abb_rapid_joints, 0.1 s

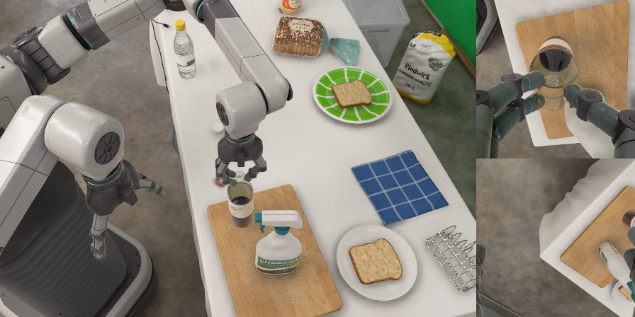R joints 110 10 -70 100 103 -110 3, 486 64 375, 0 0 -100, 0 100 0, 126, tips 0 -75 146, 12 74 147, -12 74 147. L joints -47 122 56 94 -74 83 65, 560 317 236, 0 -1 -100, 82 57 0, 17, tips 0 16 144, 12 -18 146, -12 -17 146. Torso joints 197. Camera 843 -110 1046, -32 47 -82, 84 54 -2
T_ROB_R: MoveAbsJ [109.8,10.5,-69.8,100.0,103.2,-109.6,3.3], vmax, fine, tool0;
T_ROB_R: g_MoveTo 126.1;
T_ROB_R: Set_thumb [0.0,-74.9,145.6];
T_ROB_R: Set_index [11.5,73.6,146.7];
T_ROB_R: Set_middle [-11.5,73.6,146.7];
T_ROB_L: MoveAbsJ [-46.6,121.9,55.6,94.3,-73.6,82.8,65.1], vmax, fine, tool0;
T_ROB_L: g_MoveTo 17.0;
T_ROB_L: Set_thumb [0.0,16.3,144.0];
T_ROB_L: Set_index [11.5,-18.2,145.6];
T_ROB_L: Set_middle [-11.5,-17.4,145.8];
Set_torso [197.2];

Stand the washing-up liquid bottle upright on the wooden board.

T_ROB_L: MoveAbsJ [-46.6,121.8,55.5,94.4,-73.7,82.7,65.1], vmax, fine, tool0;
T_ROB_L: g_MoveTo 2.3;
T_ROB_L: Set_thumb [0.0,-2.2,135.4];
T_ROB_L: Set_index [11.5,-2.4,139.4];
T_ROB_L: Set_middle [-11.5,-1.9,139.7];
